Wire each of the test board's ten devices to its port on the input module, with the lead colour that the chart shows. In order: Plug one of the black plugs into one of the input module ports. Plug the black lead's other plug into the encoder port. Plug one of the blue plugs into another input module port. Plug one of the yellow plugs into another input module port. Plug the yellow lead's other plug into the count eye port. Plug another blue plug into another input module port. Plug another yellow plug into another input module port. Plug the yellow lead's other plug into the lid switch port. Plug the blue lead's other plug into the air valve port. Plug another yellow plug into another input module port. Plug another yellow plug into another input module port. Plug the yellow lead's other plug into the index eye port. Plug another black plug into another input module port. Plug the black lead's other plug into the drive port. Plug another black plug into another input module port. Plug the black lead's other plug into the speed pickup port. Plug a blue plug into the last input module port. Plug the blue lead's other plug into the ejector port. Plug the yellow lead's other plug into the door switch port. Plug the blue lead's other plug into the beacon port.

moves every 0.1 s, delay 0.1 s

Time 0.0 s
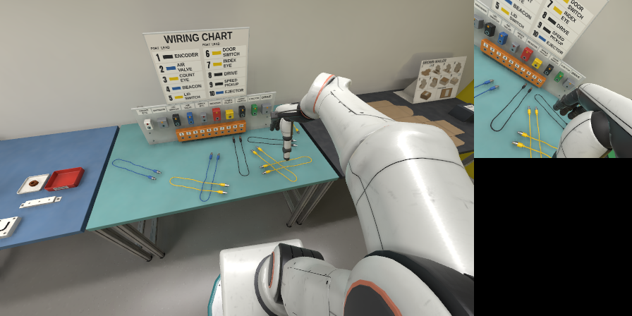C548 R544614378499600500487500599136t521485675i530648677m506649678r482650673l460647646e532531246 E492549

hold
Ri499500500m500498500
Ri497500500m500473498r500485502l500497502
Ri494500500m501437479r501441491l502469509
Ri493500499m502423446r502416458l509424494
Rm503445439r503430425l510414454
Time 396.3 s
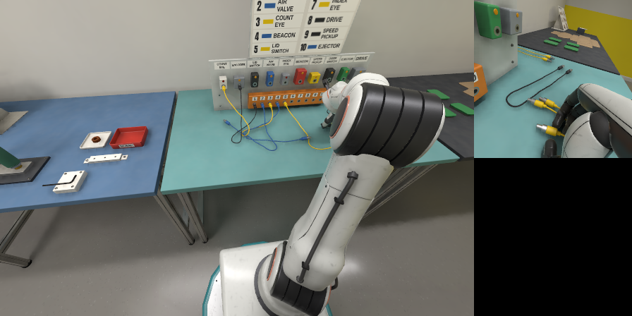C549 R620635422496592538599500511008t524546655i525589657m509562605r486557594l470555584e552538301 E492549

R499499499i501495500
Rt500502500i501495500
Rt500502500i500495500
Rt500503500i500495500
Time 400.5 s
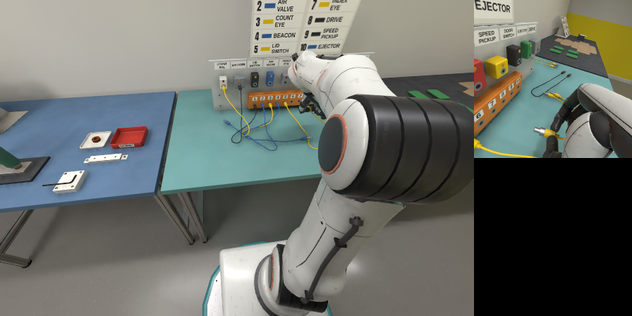C549 R581610417496592538599500513000t524551654i526580656m509564589r486560580l469559572e539532283 E492549

R458486495
R458486496499500501500
R458486497
R458486499499501501500
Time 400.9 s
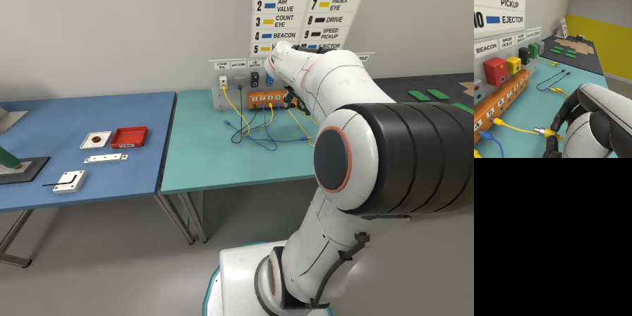C549 R561603415496592538599500511000t524551654i526580656m509564589r486560580l469559572e537531280 E492549

R460489503
R462493512500502501500
R464498521500503501500
R467502526500504501500
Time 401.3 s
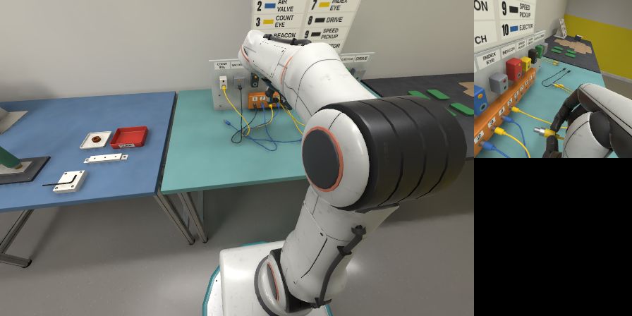C549 R544598418497592538600500508000t524551654i526580656m509564589r486560580l469559572e533533288 E492549

R469504527500504501500
R471502528500503501500
R475500528501502500500
R485500525501501500500
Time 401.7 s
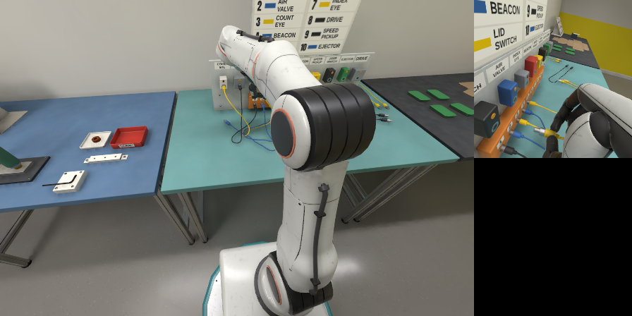C549 R530599430499593538600500502000t524551654i526580656m509564589r486560580l469559572e527539304 E492549

R494500520
R500499514
R500499509
R500499505
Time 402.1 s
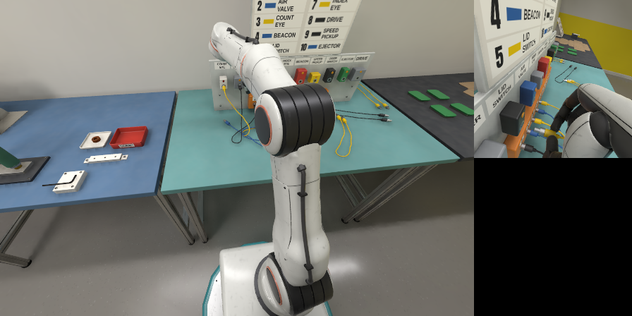C549 R527600438500593538600500501000t524551654i526580656m509564589r486560580l469559572e524542311 E492549

R500499504
R500499503
R500499502
hold
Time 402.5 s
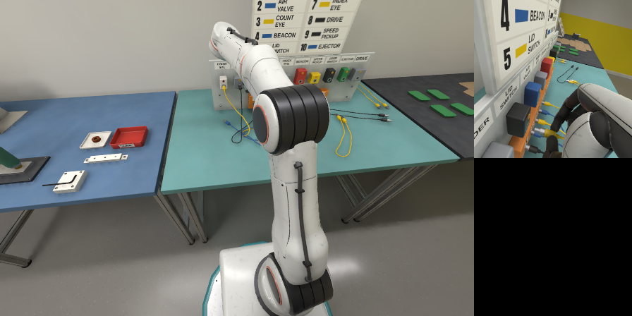C549 R527600440499592538600500501000t524551654i526580656m509564589r486560580l469559572e524543312 E492549

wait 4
R501499499
hold
hold
hold
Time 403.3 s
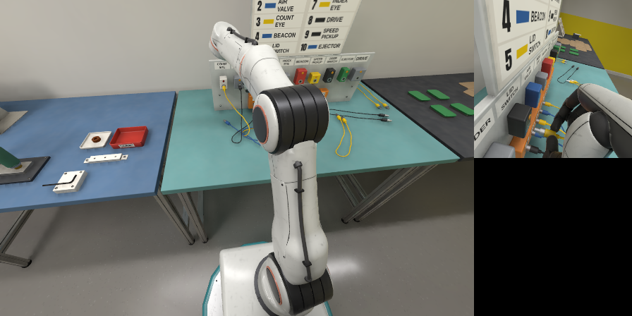C549 R527600441499592538600500501000t524551654i526580656m509564589r486560580l469559572e524543312 E492549

R501498501
R501498502500499500500
R500498502
R500498502
R500499502
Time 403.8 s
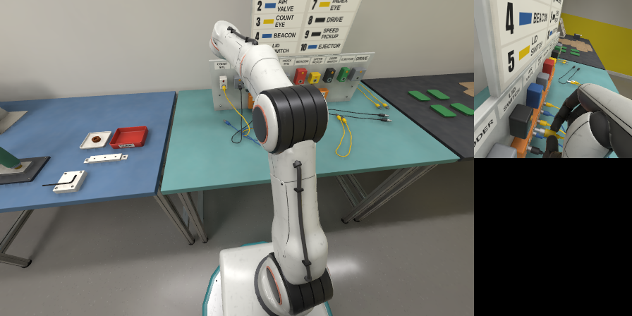C549 R527599442499592538600500502000t524551654i526580656m509564589r486560580l469559572e524544313 E492549

R501499502
R501499501
R500499501
R500499501
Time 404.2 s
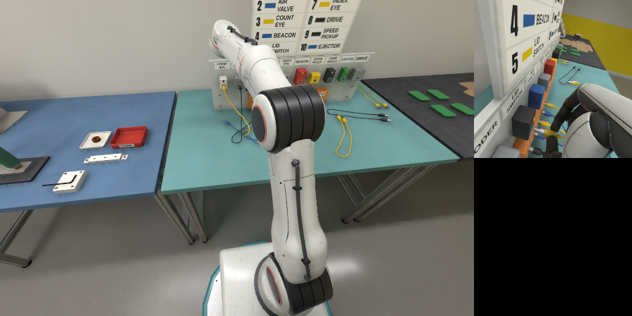C549 R527599443499592538600500502000t524551654i526580656m509564589r486560580l469559572e524545314 E492549

hold
R500498500
R500498501
hold
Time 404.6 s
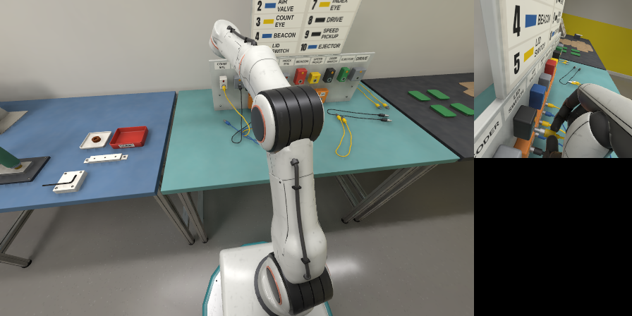C549 R526599443499592538600500502000t524551654i526580656m509564589r486560580l469559572e524545315 E492549

R500500500
R500500500
R500499501
hold
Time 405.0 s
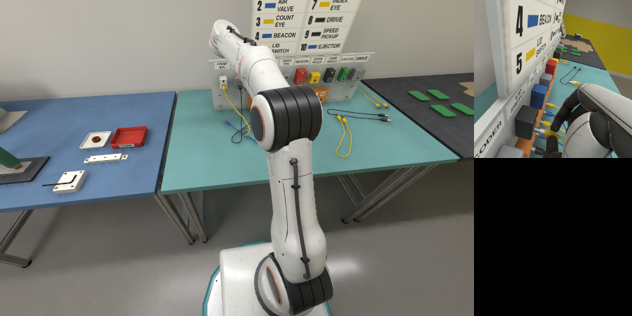C549 R526599444499592538600500502000t524551654i526580656m509564589r486560580l469559572e523545315 E492549

R501499501
R501499501
R501499499t502509496i501492497
hold
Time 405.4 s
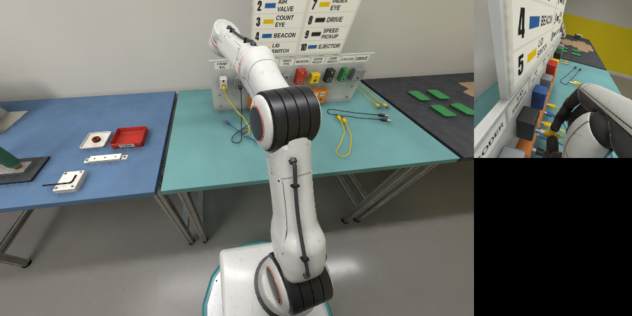C549 R526599445499592538600500502000t524551654i526580656m509564589r486560580l469559572e523546316 E492549

hold
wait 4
Rt502512494i502489494
R501499500
Rt503514494i503487494
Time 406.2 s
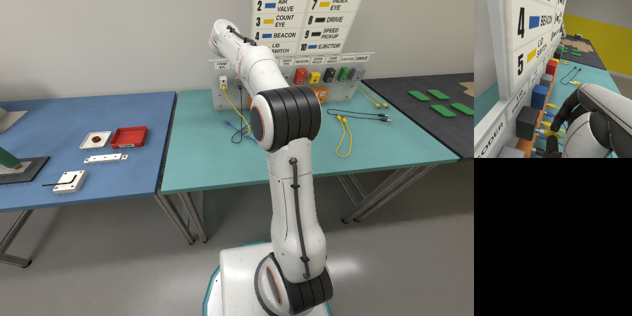C549 R526599444499592538600500502000t524551654i526580657m509564589r486560580l469559572e523546316 E492549

R501498501
hold
R501499501
R500499501
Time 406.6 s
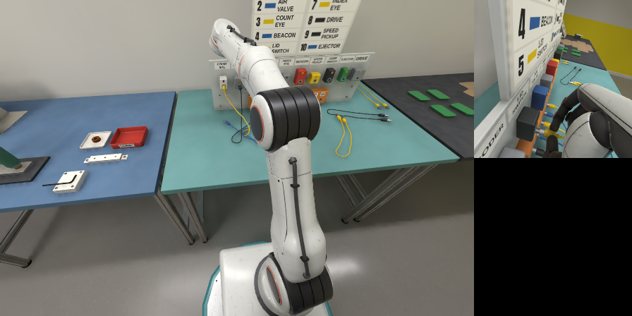C549 R526599445499592538600500502000t524551654i528580657m509564589r486560580l469559572e523546316 E492549

R500499501
R500498502
R500498502
hold
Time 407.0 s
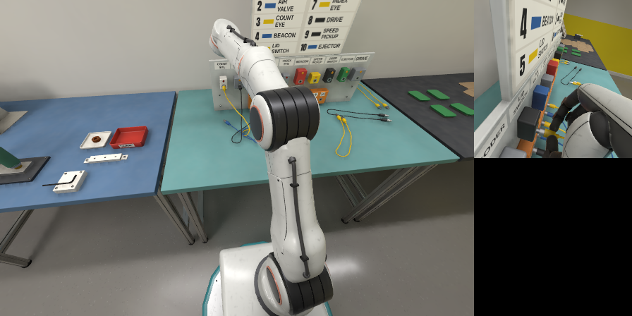C549 R526599445499592538600500502000t524551654i528580657m509564589r486560580l469559572e523546317 E492549

R500499499
hold
hold
hold
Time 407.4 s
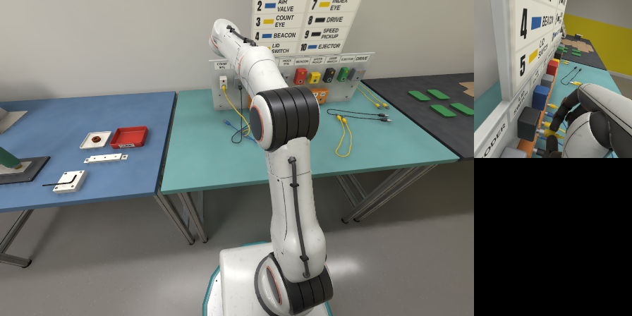C549 R526599445499592538600500502000t525551654i528580657m509564589r486560580l469559572e523546316 E492549

hold
hold
Rt501507497i500493497
R501498499t500499500i500499500
Ri500501500
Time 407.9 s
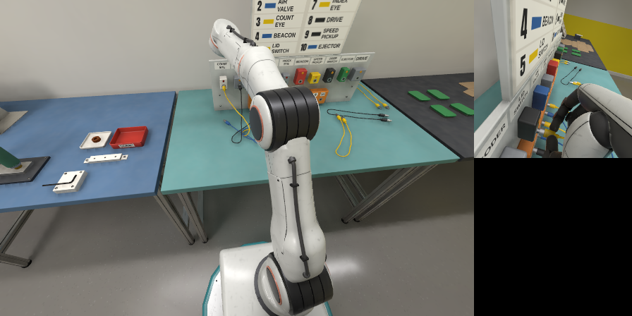C549 R526599445499592538600500502001t524550655i527580658m509564589r486560580l469559572e523546316 E492549

Rt500499500i500502500
Rt500499499i500502499
Rt500498499i500502499
Rt500495500i499506499m500498506r500499502l500500503
Rt500497500i498505500m500497510r500497509l500499505
Rt500499500m500497511l501496506
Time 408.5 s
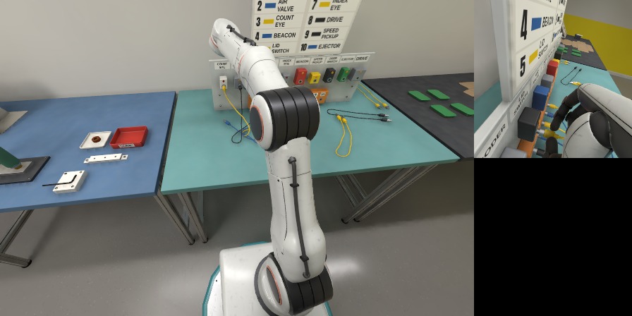C549 R526599445499592538600500502007t524546654i527586656m509563592r486560581l469559574e523546316 E492549

Ri499500500m499500509r500499504l501497507
Rm499501506r500500503l500500504
Rm500500503r500500503l500501504
R501499499500499501500m500500502l501500503
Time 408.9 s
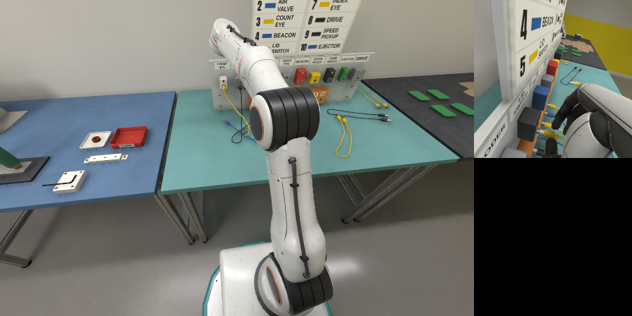C549 R526599445499592538600500502007t524546654i525587657m509562603r486558589l469556581e523546316 E492549

R501500500500497501500m500500502r500500503l501500502
R501500500500496500500r500500503l501499501
R500500500500496500500l500499501
R500500500
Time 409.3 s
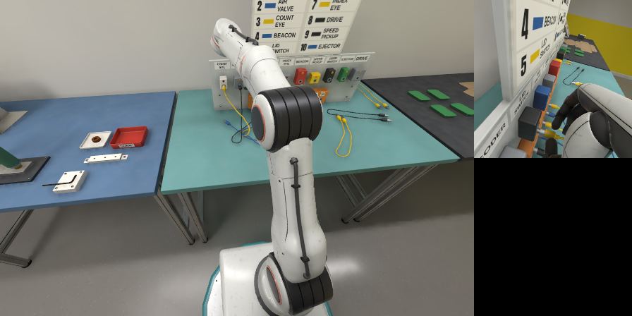C549 R526599445497593538600501507007t524546654i525587657m509561605r486557593l470556584e524545315 E492549

hold
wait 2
Rt500505500i500495500
hold
Ri500495500
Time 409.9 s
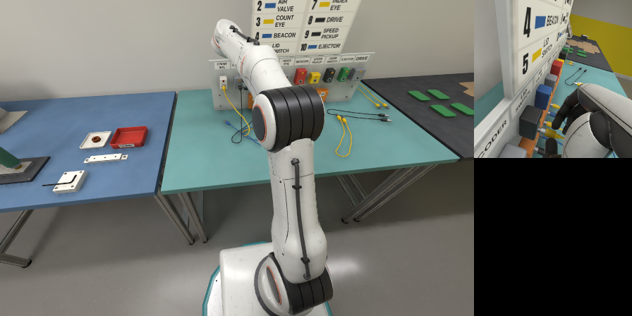C549 R526599446496592538600501508006t524547654i525586657m509561605r486557594l470555585e524545315 E492549

Rt500503501i500495500
Rt500498500i500499499
Rt501504497i501494496m500500498r500500498l501501498
Rt502511493i503488492m500499495r500500496l501501496
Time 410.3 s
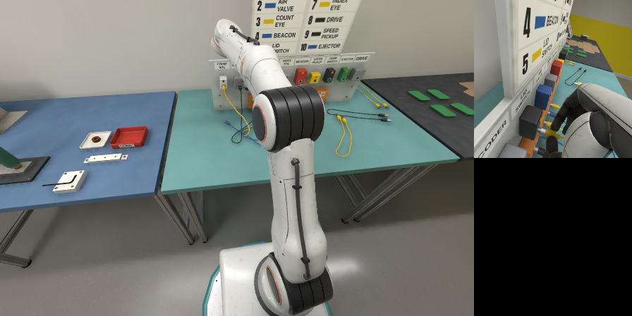C549 R526599446496592538600501508001t524550655i525583657m509561605r486557594l470555585e524545315 E492549

Rt502516492i503484492r500500496
Rt502515493i503486493m500500495r500500496l501501496
Rt502516493i502486493m500500495r500500496l501501496
Ri502485493r500500496
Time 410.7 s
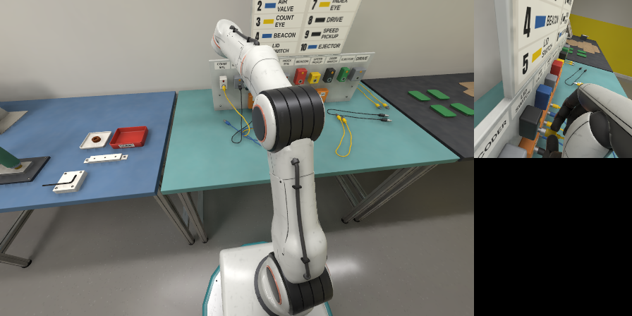C549 R526599446496592538600501508000t524551653i526580655m509561600r486557589l470556580e524545315 E492549

Rm500500496r500501496l500501497
Rm500500496r500501496l500500497
Ri503485492m500500496r500501496l500501497
Rm500501496r499501496l500501497
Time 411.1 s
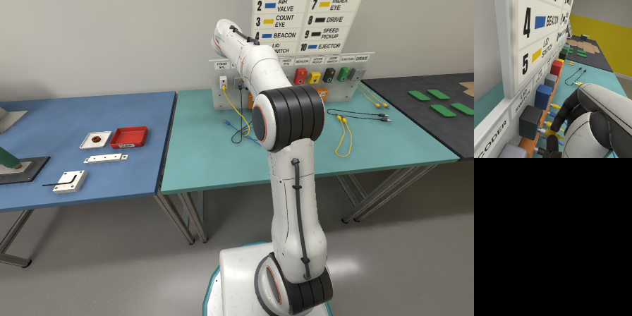C549 R526599446496592538600501508000t524552654i526580656m509561593r486558583l470557575e524545315 E492549

hold
Rm500502498r499502498l500501498
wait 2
R501499500
R500498501
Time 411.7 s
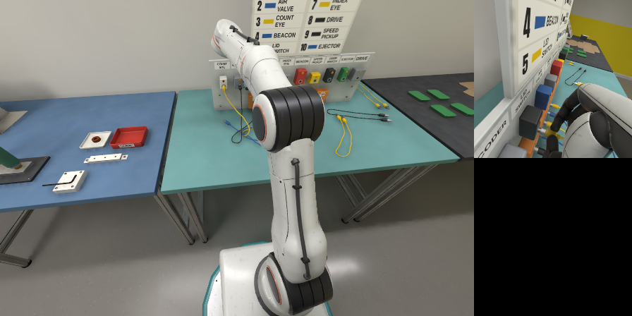C549 R526599446496592538600501508000t524552654i526580656m509563590r486560580l469559572e524545315 E492549

R500498502
hold
R500499503
R500499504
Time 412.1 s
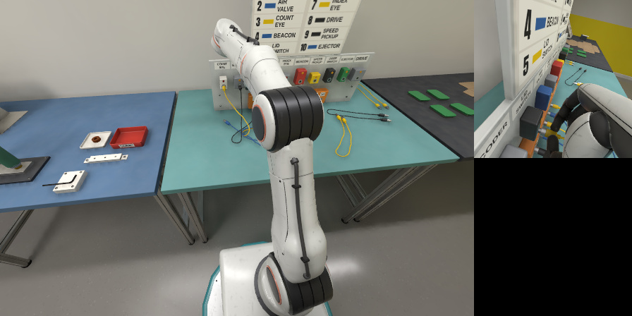C549 R526599446496592538600501508000t523552654i526580656m509563590r486560580l469559572e524545316 E492549

R499499505
R499499505
R499499505
R500499505
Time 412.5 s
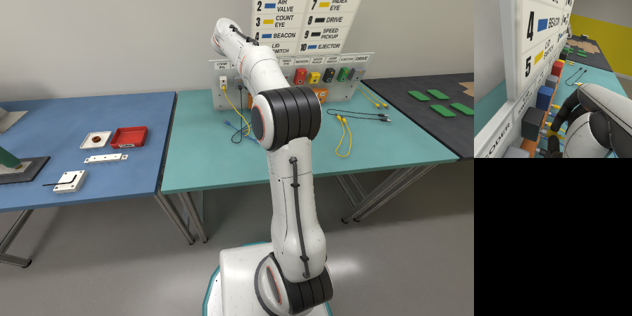C549 R526599447496592538600501507000t522552653i526580656m509563590r486560580l469559572e524546317 E492549

R500499505t506516492m500501499r500501499
R499500505
R499500505
R500499506t504516493
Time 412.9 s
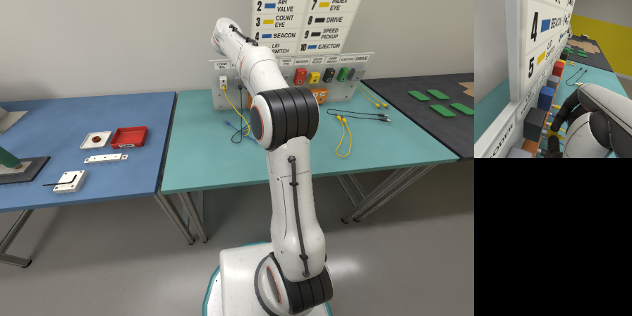C549 R526599448496592538600501507000t522552653i526580656m509564589r486560579l469559572e523547318 E492549

R500499506
hold
hold
R500500504
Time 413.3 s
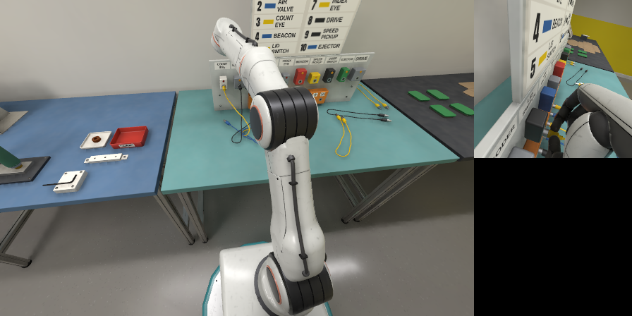C549 R526599449496592538600501507000t520552653i526580656m509564589r486561579l469559572e523547318 E492549

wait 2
R501500501
R501500499
R502500497
R502500496
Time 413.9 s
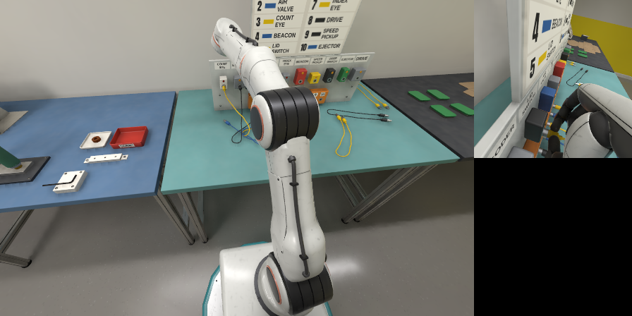C549 R526599448496592538600501508000t521552654i526580656m509564589r486561579l469559572e524546317 E492549

R501500495
R501499495
hold
hold
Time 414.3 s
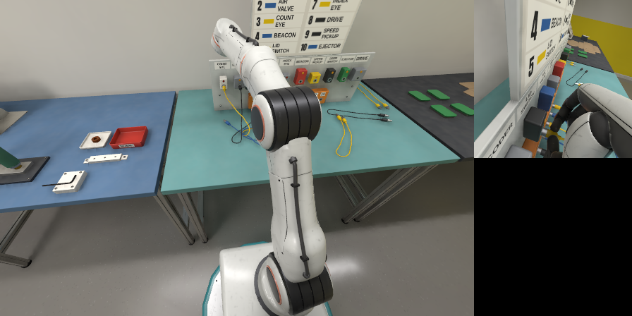C549 R526599447496592538600501508000t523552654i526580656m509564589r486561579l469559572e524546316 E492549

R501499496500500500500
hold
hold
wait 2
R501499499
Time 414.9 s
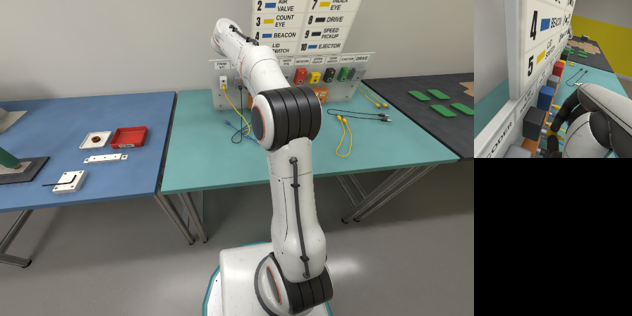C549 R526599447496592538600501508000t523552654i526580656m509564589r486561579l469559572e524546316 E492549

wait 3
R501499499
Rt502516492
hold
hold
Rt501511494i502489494
Rt501503498i501497498
Rt500499500i500501500
